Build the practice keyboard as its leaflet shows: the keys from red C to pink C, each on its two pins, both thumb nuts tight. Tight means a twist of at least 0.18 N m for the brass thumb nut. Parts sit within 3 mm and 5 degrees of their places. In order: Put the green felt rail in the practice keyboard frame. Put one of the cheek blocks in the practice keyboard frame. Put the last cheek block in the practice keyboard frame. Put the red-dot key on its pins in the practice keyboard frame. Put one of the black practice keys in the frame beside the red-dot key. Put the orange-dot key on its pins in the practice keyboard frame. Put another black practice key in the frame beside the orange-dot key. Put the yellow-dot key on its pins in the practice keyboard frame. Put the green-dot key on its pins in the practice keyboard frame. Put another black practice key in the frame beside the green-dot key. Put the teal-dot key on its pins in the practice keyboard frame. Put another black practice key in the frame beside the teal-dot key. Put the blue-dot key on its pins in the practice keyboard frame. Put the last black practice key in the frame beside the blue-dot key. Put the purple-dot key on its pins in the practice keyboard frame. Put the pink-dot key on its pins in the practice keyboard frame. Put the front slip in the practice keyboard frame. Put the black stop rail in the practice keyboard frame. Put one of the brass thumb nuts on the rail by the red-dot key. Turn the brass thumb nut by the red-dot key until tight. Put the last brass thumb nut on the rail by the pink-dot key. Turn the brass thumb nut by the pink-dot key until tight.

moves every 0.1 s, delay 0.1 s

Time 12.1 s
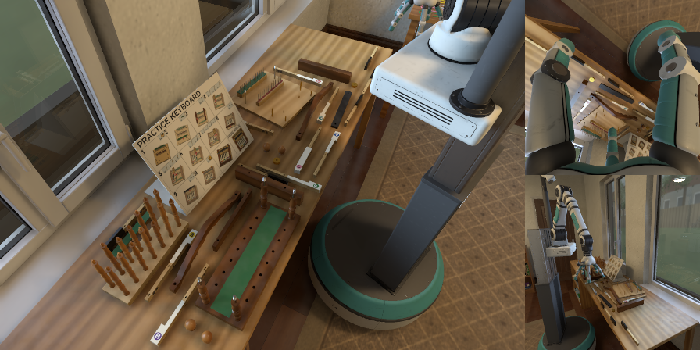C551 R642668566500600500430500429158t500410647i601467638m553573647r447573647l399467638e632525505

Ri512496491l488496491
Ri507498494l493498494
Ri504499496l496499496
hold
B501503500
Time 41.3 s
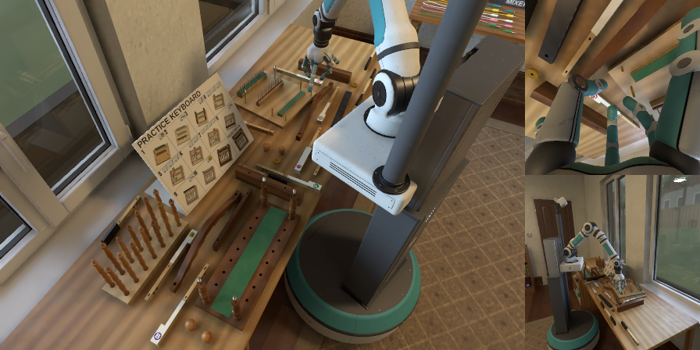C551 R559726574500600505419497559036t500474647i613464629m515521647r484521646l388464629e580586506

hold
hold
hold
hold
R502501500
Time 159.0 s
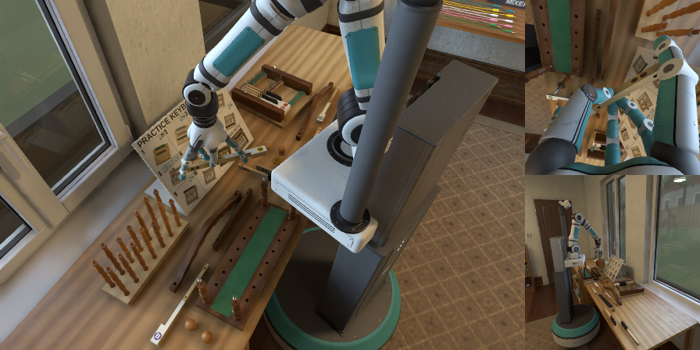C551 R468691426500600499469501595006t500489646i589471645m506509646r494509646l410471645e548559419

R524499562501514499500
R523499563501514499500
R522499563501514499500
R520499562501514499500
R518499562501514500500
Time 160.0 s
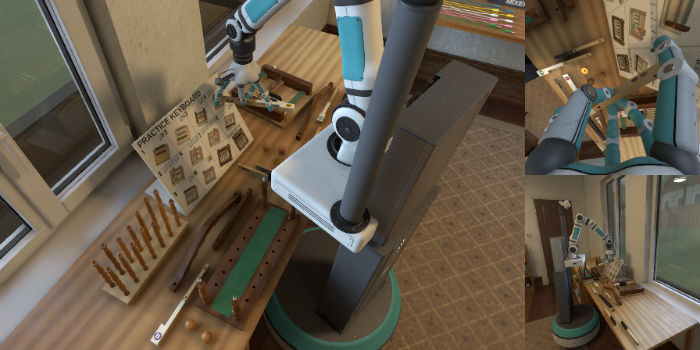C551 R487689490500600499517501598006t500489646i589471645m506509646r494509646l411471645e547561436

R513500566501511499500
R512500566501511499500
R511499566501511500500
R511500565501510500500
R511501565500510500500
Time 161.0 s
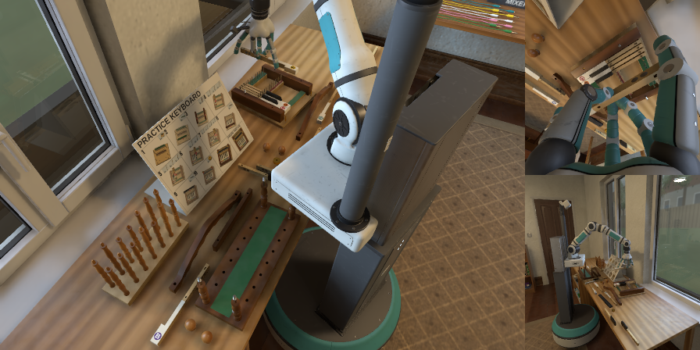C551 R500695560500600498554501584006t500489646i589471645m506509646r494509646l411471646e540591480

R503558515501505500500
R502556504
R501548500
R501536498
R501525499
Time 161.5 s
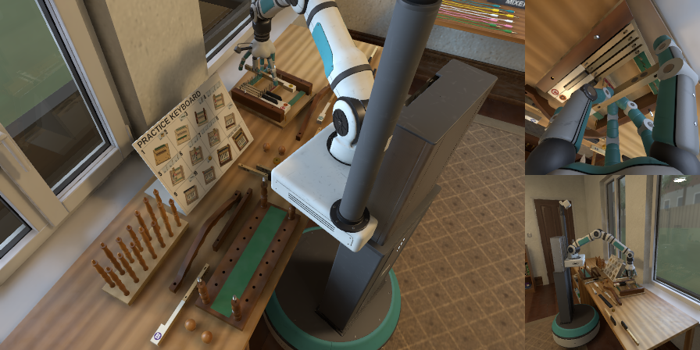C551 R500723566500600499559501581006t500489646i589471645m506509646r494509646l411471646e537606489

R501513499
R501505500m493478485r507478485
hold
hold
R501502499499500500500
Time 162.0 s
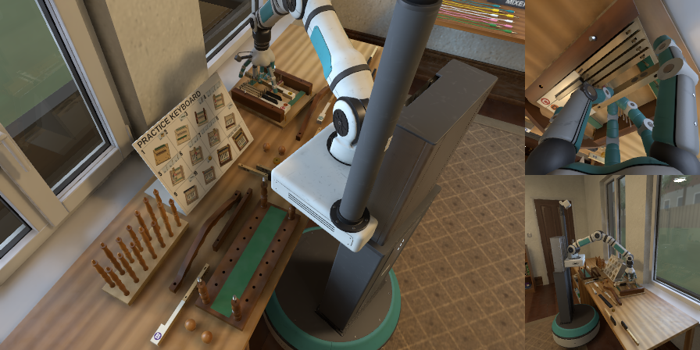C551 R500728566500600499558501581006t500489646i589471645m506509646r494509645l411471646e536607490

R500504499498500500500
R500504500
hold
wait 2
R501501499m494478485r506478486
R501502499
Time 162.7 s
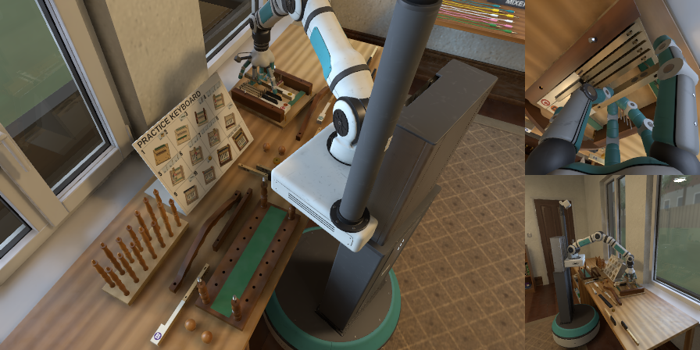C551 R500729566500600498558502581006t500489646i589471645m506509646r494509646l411471646e536609491

R502504499
R502505500
R502506500
R501506500500499500500
R501506500
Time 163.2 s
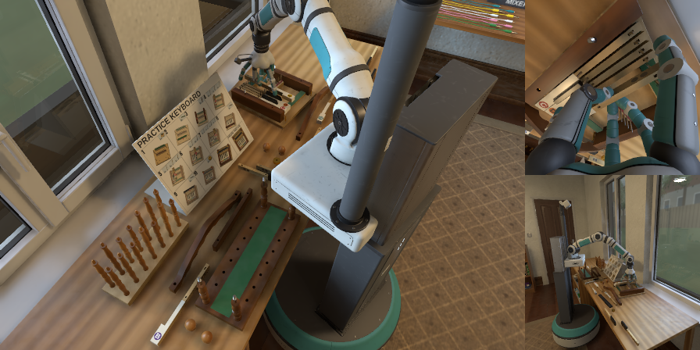C551 R500731566500600497558502581006t500489646i589471645m507509646r494509646l411471646e536610491

R501505500
R502505500
R502505500
R501505500
R501505500
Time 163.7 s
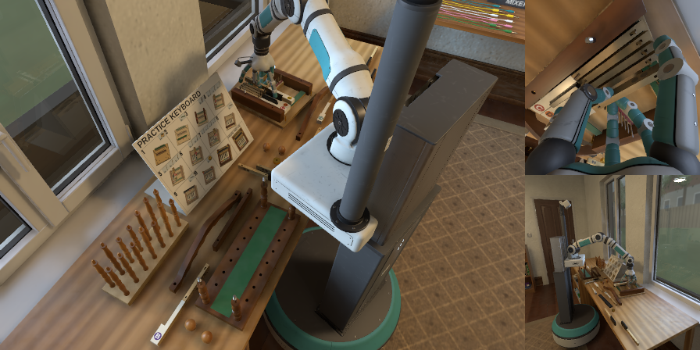C551 R500734566500600497558502582006t500489646i589471645m506509646r494509646l411471646e535612492

R501506499m495478486r505478486
R502505499
R501503499
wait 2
Rt500515491m496489494r504489494
Rt500499500m500499500r500499500
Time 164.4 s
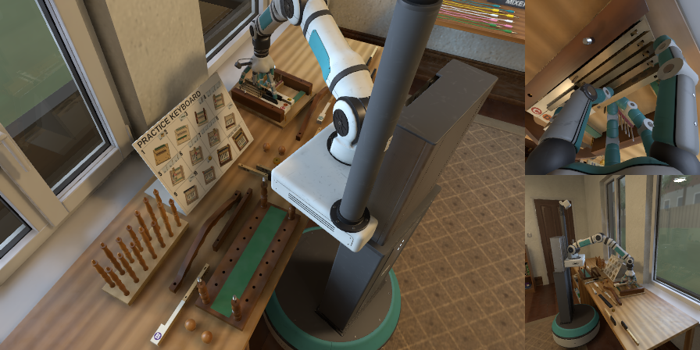C551 R500735566500600498558502582006t500489646i589471645m506509646r493509646l411471646e535613492

Rm501500500r499500500
Rt500499500m501500500r499500500
Rm501500499r499500499
Rt500499500m501500499r499500499
Rt500498500m501500499r499500499
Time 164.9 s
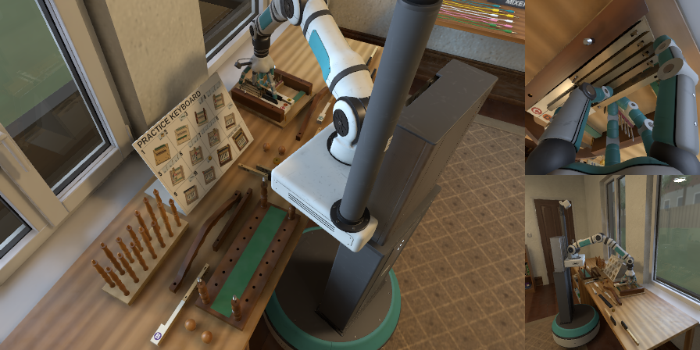C551 R500735566500600498558502582011t500488646i589471645m508512647r492512646l411471646e535613492

Rt500497500m501500499r499500499
R502501500t500497500m501500499
hold
Rr498500500
hold
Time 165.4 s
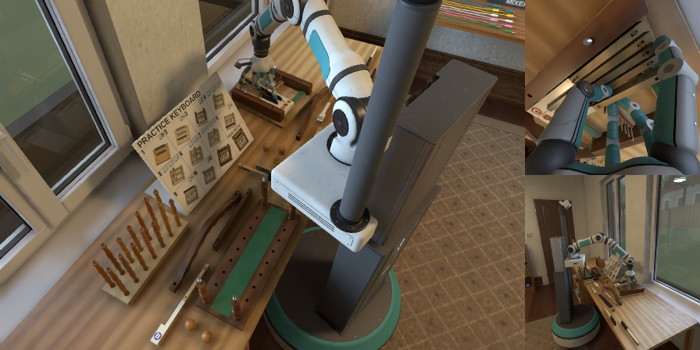C551 R500735566500600498558502582013t500485646i589471645m509512645r492511645l411471646e535613492

hold
Rt500499501
R501497500
R501489500
R497482494i503499499m500500501r499501501l497499499
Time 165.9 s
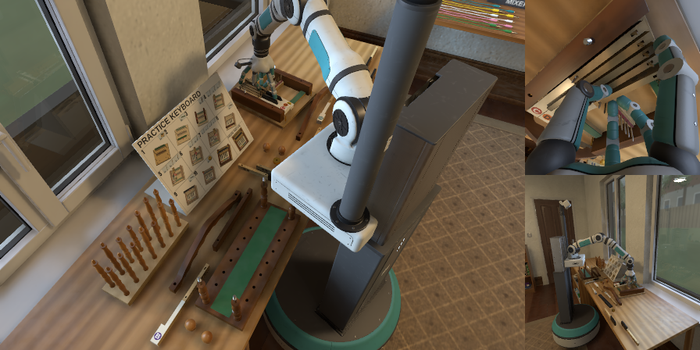C551 R500734566500600497558502582014t500484646i589471645m509512645r491511645l411471646e535611492

R491480484i512496493l487496492
R485484476i513496492r500501501l483494489
R483488472i513496492m500501501l484495489
R485492475i511496492l488496491
R488494480i509497493l492497494
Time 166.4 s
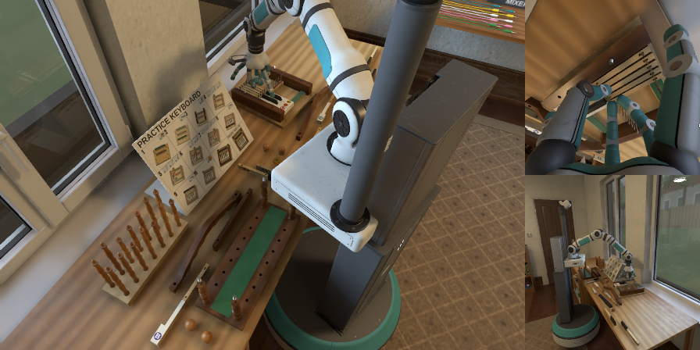C551 R493725555500600498558501582016t500484647i603466637m509513647r490513646l394466635e532600484

R493497487i508498494
Rl498499498
Ri503499497l499500499
Rl498499498
hold
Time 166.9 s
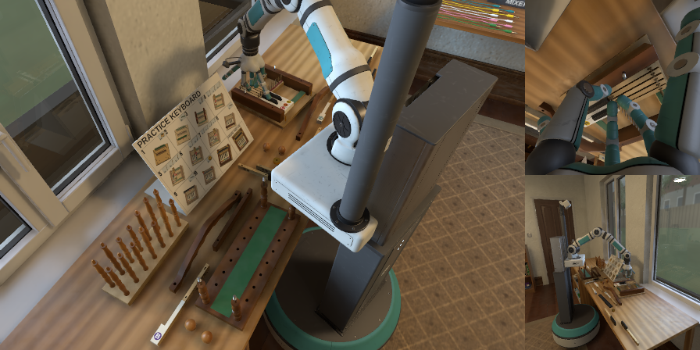C551 R490724551500600498558502582016t500484647i612464630m509513647r490513646l389464631e531599482

B500498500
Rl499500499 B499490500
B497479500
B495467500
Rl498500498 B494458500
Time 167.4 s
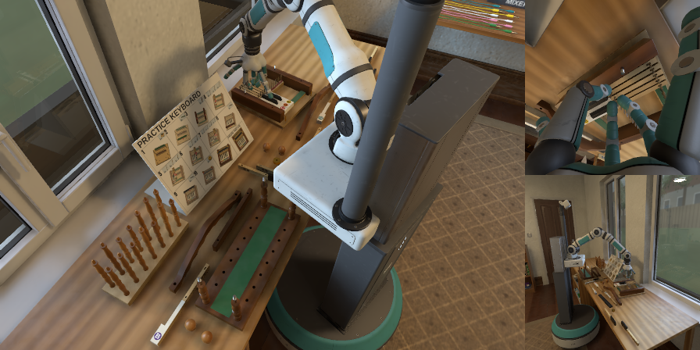C551 R493724553501600498558501582016t500484647i613463629m509513647r490513646l388463630e535599485

B493450500
B492443500
B491438501
B490435501
B490434500
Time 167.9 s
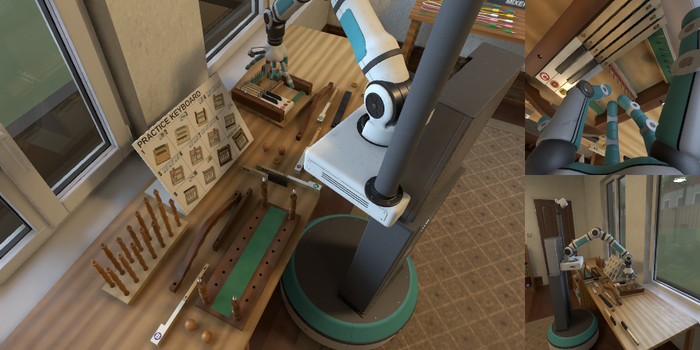C551 R519724573500600497558502582016t500484647i613463629m509513647r490513646l389464631e563599507

Rl497499497 B490434499
B490437500
B491442500
R497502498l498499498 B490448502
R495502497500500499500 B490457502
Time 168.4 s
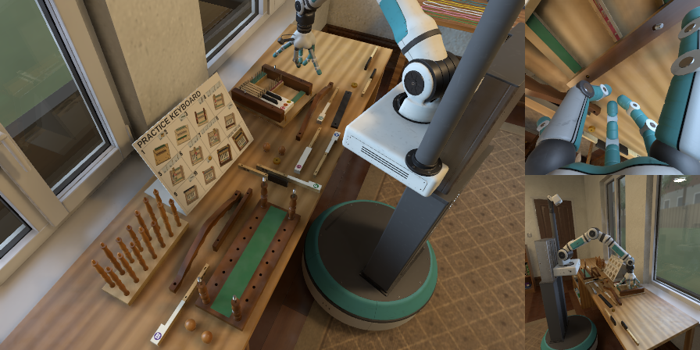C551 R548724595500600497558503581016t500484647i613463629m509513647r490513646l388464630e588599526

B493467500
Rl500500499 B497478499
B500489499
hold
Rl497499497
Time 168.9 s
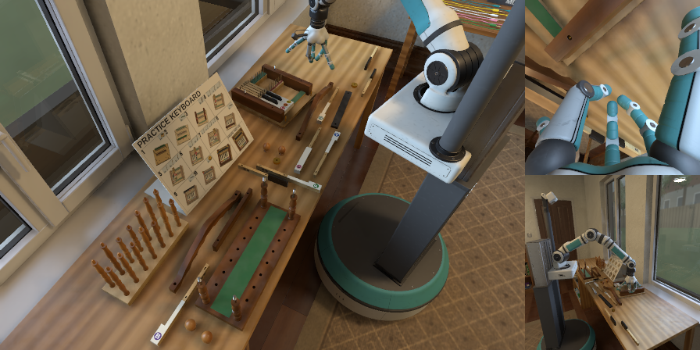C551 R557724601500600497558502582016t500484647i613463629m509513647r490513646l390464632e596600532

Rl496499496
Rl496499496
Rl496499496
hold
hold
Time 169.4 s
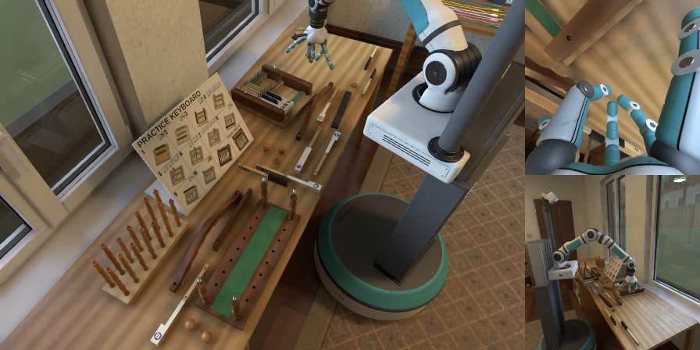C551 R557724601501600497558502581016t500484647i613463629m509513647r490513646l390465632e596600532

R496501491t500498500m502501500r499502500
R491501481t500494500m504504500r497505500
R486502470t500492500m505506500r495507500
R482502461500499500500
R479503450500498500500
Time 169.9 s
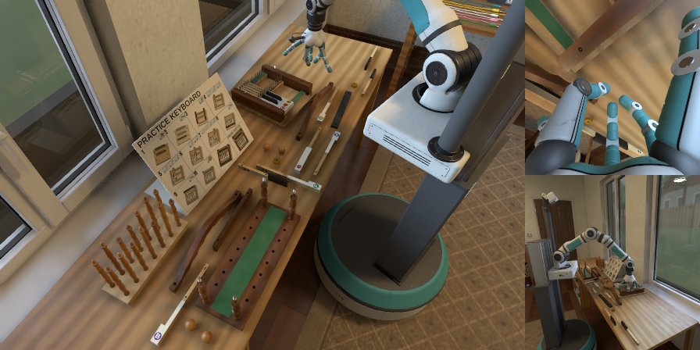C551 R553725594501600497558502581025t500479647i613463629m512516647r488516646l389464631e594597529

R477503444
R477504441500499500500
R478504440500498501500
R481504439500498501500
R483504438500498500500
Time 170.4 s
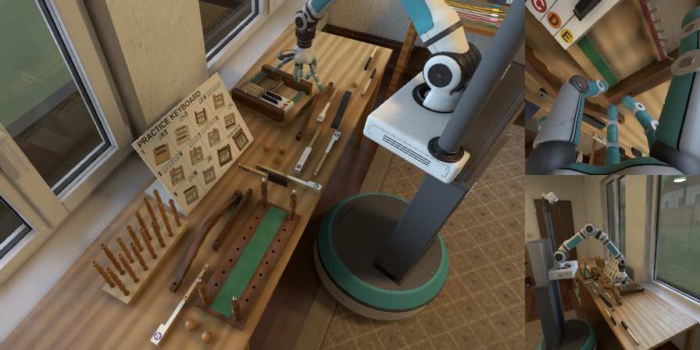C551 R540726561500600498555501583032t500476647i613463629m514519647r486520646l389464631e585587513

R485505436500498500500
R487505435500497501500
R489504436
R491504437500498500500
R492504437500497500500
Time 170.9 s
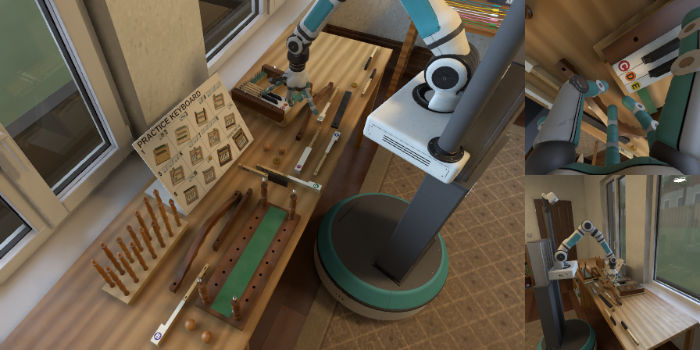C551 R532729527500600500552500586032t500476647i613463629m514519647r485520646l389464631e579582496

R493504437
R495504437499498501500
R497505437499498501500
R499505437499498500500
R501504437500498500500
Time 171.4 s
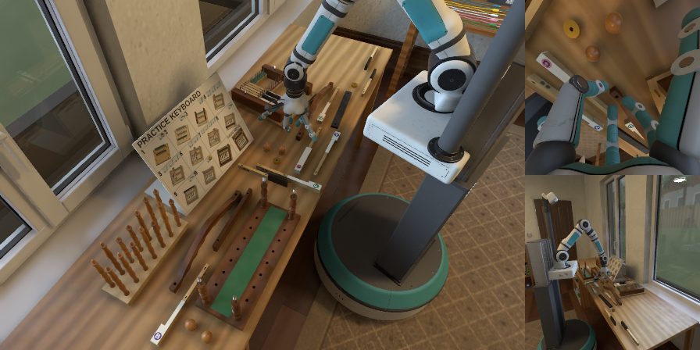C551 R528730496500600500548500588032t500476647i613463629m514519647r485520646l389464631e576580482

R503504437500498501500
R504505438
R505504446499499500500
R505503455499499500500
R505502466
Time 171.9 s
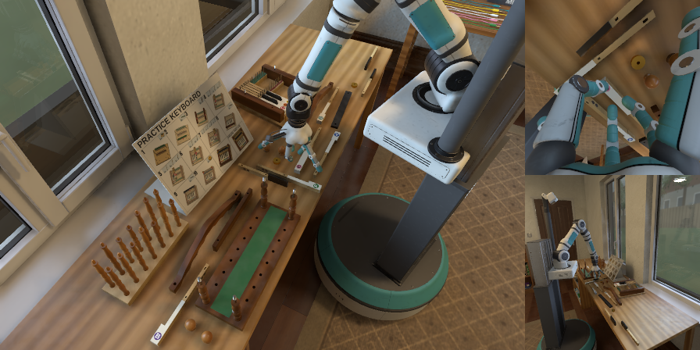C551 R530733460500600501545499589032t500476647i613463629m514519647r485520646l389464631e574579461

R504502476
R503501488
hold
R501500500
hold
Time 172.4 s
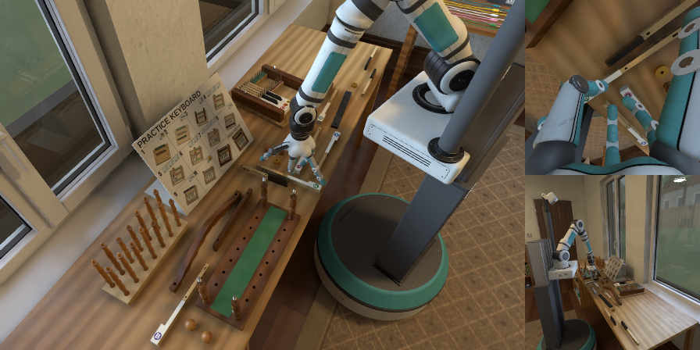C551 R531733452500600500545500589032t500476647i613463629m514519647r485520646l389464631e574579458

R501502500
R501509499500499500500
R501517497
R501523497
R501525498
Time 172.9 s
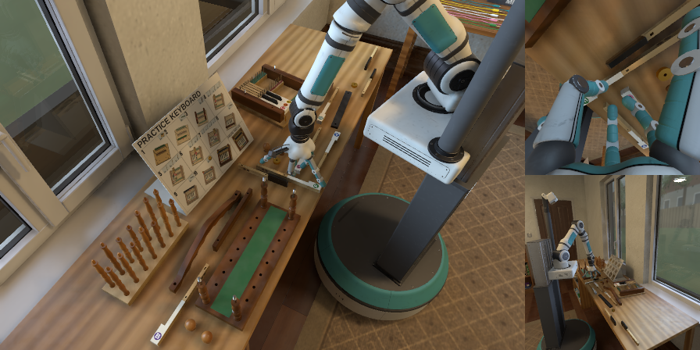C551 R531738451500600500544500590032t500476647i613463629m514519647r485520646l389464631e570584456

R501523499
R501520500t500502500m498498500r501499500l499499498
R500515500t500505500m496495500r503497500
R500510500
R501505500t500505500m496495499r503496500
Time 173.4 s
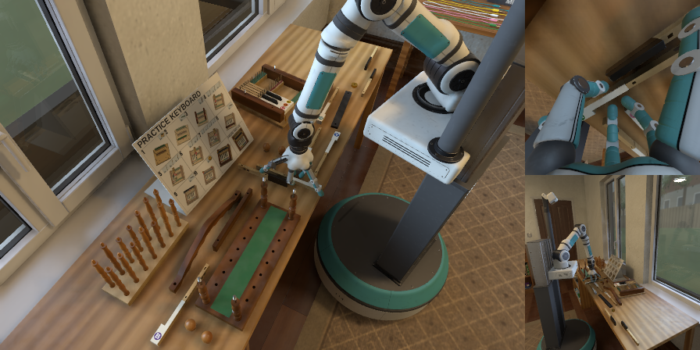C551 R531748450500600500544500590027t500479647i613463629m512517647r487518646l391464632e564591455

R502503500t500505500m496495499r503496500
Rt500505500m497495500r502496500
Rt500505500m497496500r503496500
Rt500505500m497496500r503496500
Rt500500499m500499500r503496500
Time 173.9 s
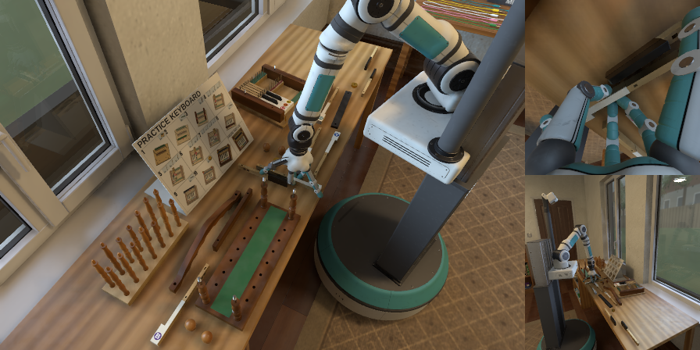C551 R531749450500600500544500590014t500485647i613463629m508511647r491513647l392465633e564591455

Rt500499499r503496500
Rt500507496i499500501m496494496r503496497l496499496
Rt500519490i497501503m490486491r507490492l498500499
R501499500t500528482i495502504m485480484r512483485l501501501
R501491501t500528480i494502505m485478482r513481484l504501504
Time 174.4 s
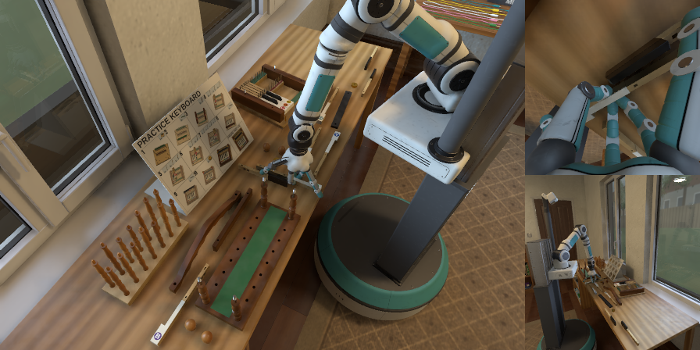C551 R531749450500600500544500590009t500487646i612464630m507510647r493510646l391465633e564591455

R501481503i494502505l506502505
R499471512t500526481i494502505m486477481l506502505
R497466525i494502504l505502504
R495470542500501500500i494502504l504501503
R492477555500502501500i494502504
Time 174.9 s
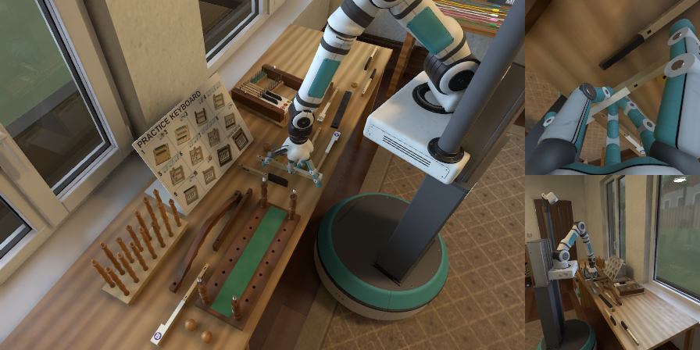C551 R530736458499600500545500590008t500488646i602467637m506510647r494510646l398467639e573580463

R491484562501503501500i494502504
R492487564501503501500i494502504m487477481
R492488564501503501500i494502504
R493487564502503501500i494502503
R492487564502503502500i495502503
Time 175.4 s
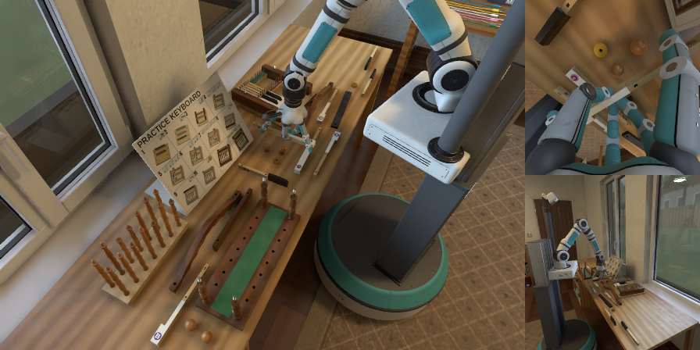C551 R525727491498600500549501587008t500488646i594470643m506510647r494510646l400467640e577578481

R492488564502503502500
R492488564502504501500
R493488564502504501500
R493488564501503501500
R493488564501503501500
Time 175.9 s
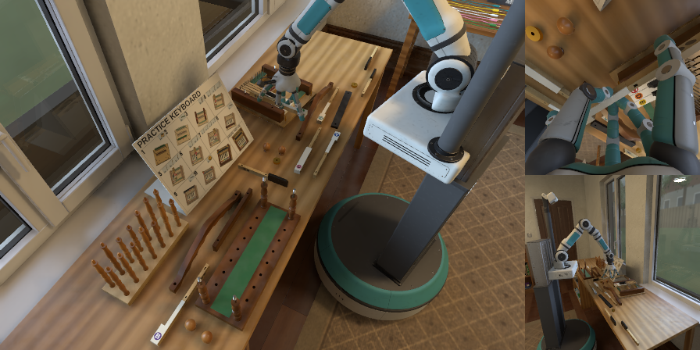C551 R521720526496600502555501584008t500488646i590471645m506510647r494510646l400467640e580580496

R493491564502503502500m487476481r511480484
R494497561
R495510550501502501500
R496521537
R498525521
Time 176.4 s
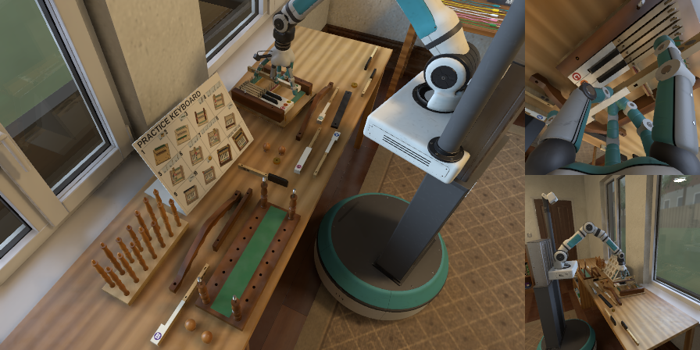C551 R517720557494600503559501581007t500488646i590471645m506510647r494510645l400467640e579591510

R500521508
R501512501
hold
R501501499
Rm488475481r511480485
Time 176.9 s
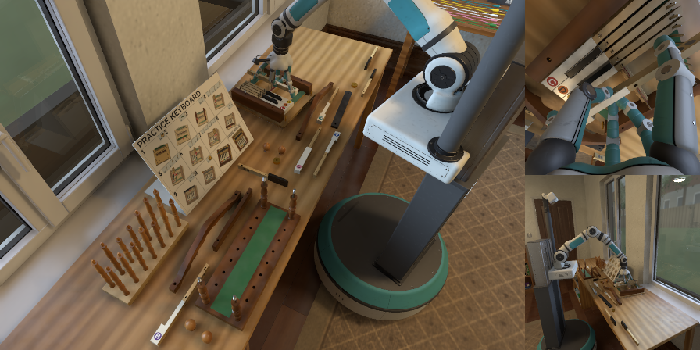C551 R516727561494600504559501581007t500488646i590471645m506510647r494510645l400467640e577595512

hold
hold
R500502497
R499504494501499501500
R500504494
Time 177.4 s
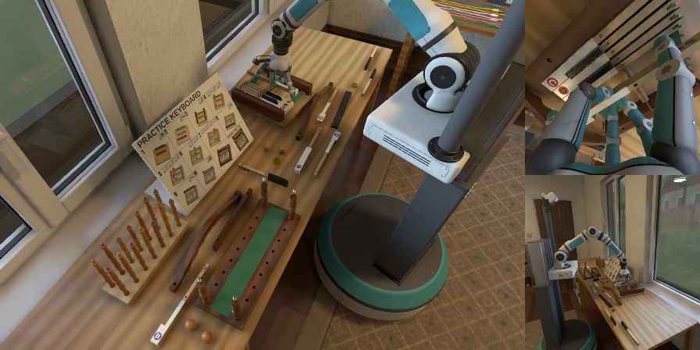C551 R516728560494600504558500581007t500488646i590471645m506510647r494510645l400467640e576595512

hold
R501500500
hold
hold
R501501501499501500500
hold
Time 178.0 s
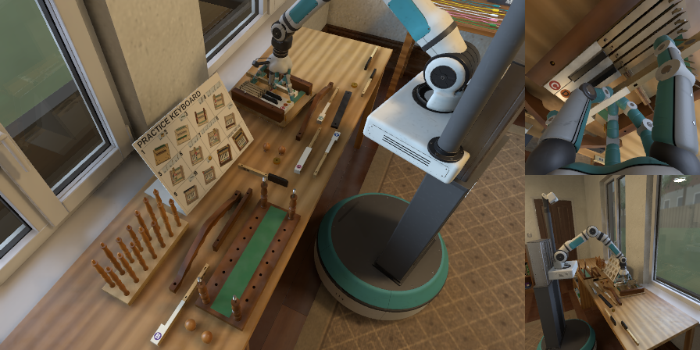C551 R516729559493600504558501581007t500488646i590471645m506510647r494510645l400467640e576595512

hold
Rt501526482m489475481r510480485
hold
hold
R501501500
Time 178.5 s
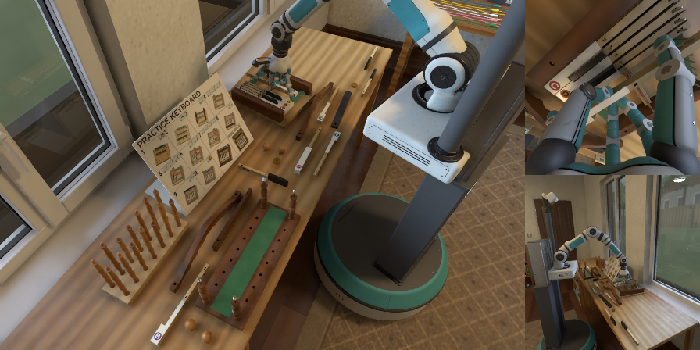C551 R516729559493600504559501581007t500488646i590471645m506510647r494510645l400467640e576595512

hold
R501502500
R501504500
R501505500
R501505500
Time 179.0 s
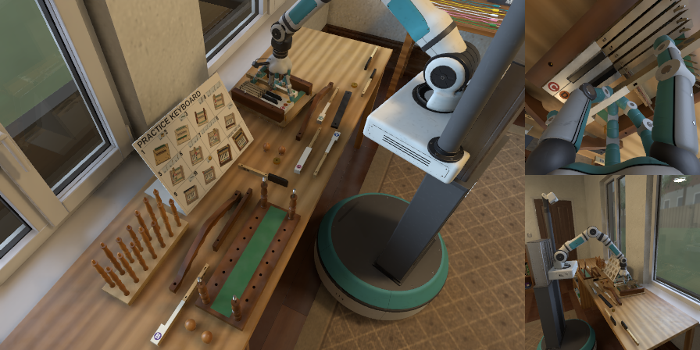C551 R516730559494600504559501581007t500488646i590471645m506509646r494510645l400467640e576596512

R501504500
R501504499t501526481m489475481r509481486
R501504499
R501504500
R501504500
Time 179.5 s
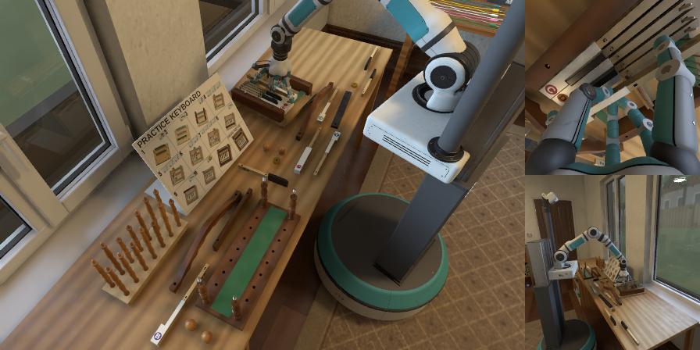C551 R515732559493600504559501581007t500488646i590471645m506509646r494510645l400467640e575597513

hold
Rt501527480m490475481
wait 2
Rt500514492m494487492r505490494
R501500500t500499500m500499500r500499500
Rm501500500r500501500
Rm501500500
Rt500500499m501500499r500500499
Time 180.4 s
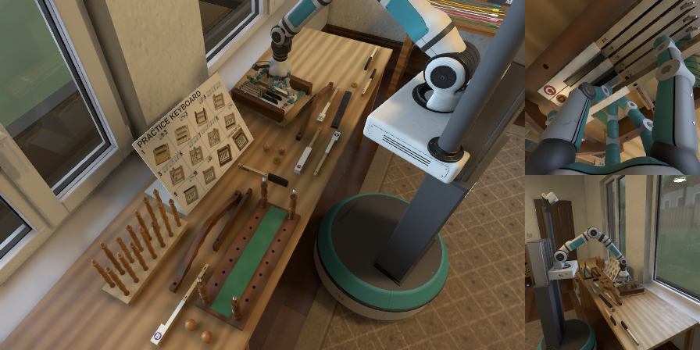C551 R516733559493600504559501581011t500485647i590471645m507511647r493511646l400467640e575598513

Rm501500499r499500499
Rt500498499m501501499r498501499
Rm501501499r498501499
Rr498501500
Rr499501500
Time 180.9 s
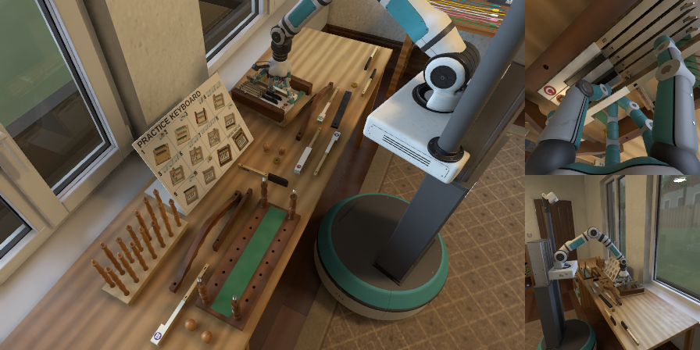C551 R515733559493600504559501581015t500483646i590471645m508513646r491513645l400467640e575598513

Ri504499498m501501500l498499498
Rt500500501i513496492r500500501l494498495
Ri516494489r500500501l495498496
Ri516495489l488496490
R501495500t500496500i511496492m504504501r497504501
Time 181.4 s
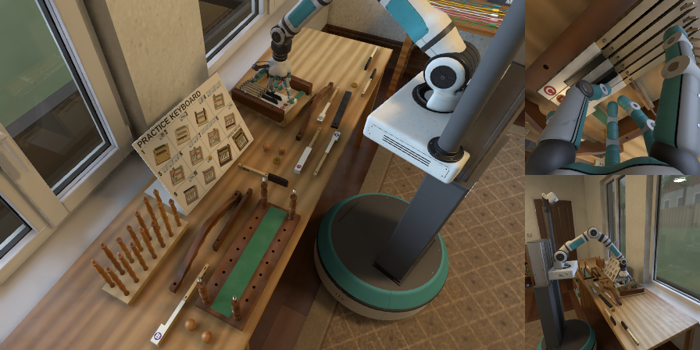C551 R515733559493600504559501581017t500483647i604466636m509514646r490513646l397466638e575598513

R501485500t500493500i507498494m505505501r496506501
R500475493500497500500i504498496l493498494
R498467482500491500500i503499497m502503500r498503500l496499496
R496472466500480499500t500499500l496499496
R493485450500466499500l497499497
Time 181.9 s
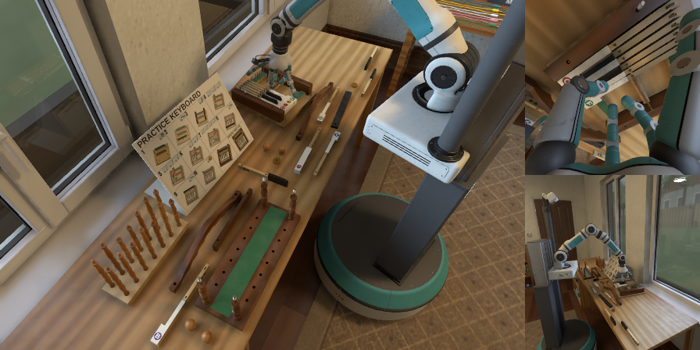C551 R515721554493600504550500586030t500476647i612464630m513518647r487519647l390464632e578591508

R492498443499457499500
R492504447499453499500
R494507453499451499500
R494508456500451499500
R494508457500452499500
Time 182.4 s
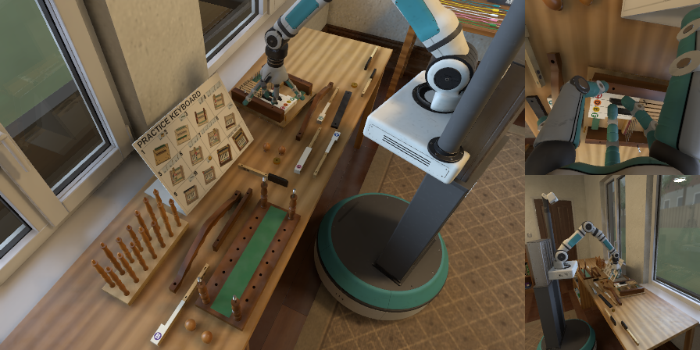C551 R510722524495600498461500592030t500476647i612464629m514519647r487519647l389464631e575585494

R494507458500451499500
R495507460500451499500
R495507461500452500500
R494507460500452500500
R494507459501451500500
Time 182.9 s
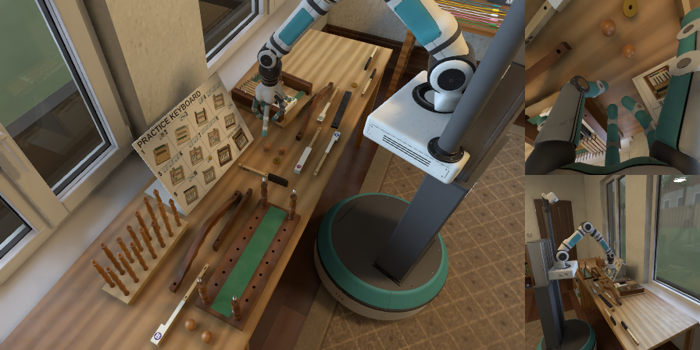C551 R506725501500600497403501526030t500476647i612464629m514519647r487519647l389464631e570586485

R494508458501451500500
R494509456501451501500
R494509453500452501500
R494508448500452501500
R493508448500456501500
